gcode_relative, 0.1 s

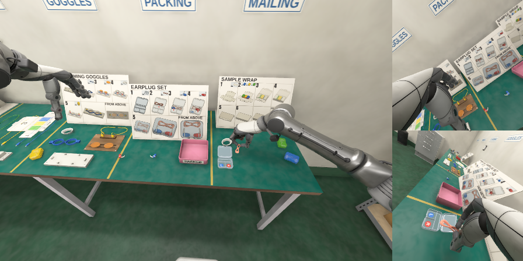R 621 -169 88, 1 3 -100, 35 94 3, 1, tips 18 38 123, 19 62 125, 7 48 71, -11 45 62. L 525 424 356, 0 0 -100, -100 0 0, 104, tips 9 10 133, 25 -112 135, 6 -113 135, -11 -113 131. Base. Head 3 43. Camera 138 6 627, 73 4 -68, 6 -100 0

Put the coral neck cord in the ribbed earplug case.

T1 G91 G1 X-1.9 Y2.3 Z-0.7 A-0.3 B0.1 C-4.0 S0.0
